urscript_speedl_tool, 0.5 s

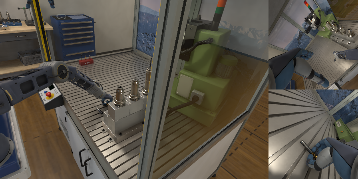R -143 757 968, 0 100 0, 80 0 61, 4, tips 15 27 90, 15 50 92, 5 37 62, -9 34 55. L -414 117 839, 0 100 0, -80 0 -60, 81, tips 13 10 103, 18 -89 104, 3 -89 105, -11 -90 102. Camera 755, 4 54 84, 100 -7 0

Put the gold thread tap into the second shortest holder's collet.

speedl(in_tool([0.000, 0.000, 0.000, 0.00, 0.00, 0.00]), a=5) # right
rq_move(251) # right
set_thumb([0.000, 0.006, -0.001]) # right
set_index([-0.001, -0.004, -0.001]) # right
set_middle([0.000, 0.000, 0.000]) # right
set_ring([0.000, 0.000, 0.000]) # right
speedl(in_tool([0.000, 0.000, 0.000, 0.00, 0.00, 0.00]), a=5) # left
rq_move(0) # left
set_thumb([0.000, 0.000, 0.000]) # left
set_index([0.000, 0.000, 0.000]) # left
set_middle([0.000, 0.000, 0.000]) # left
set_ring([0.000, 0.000, 0.000]) # left
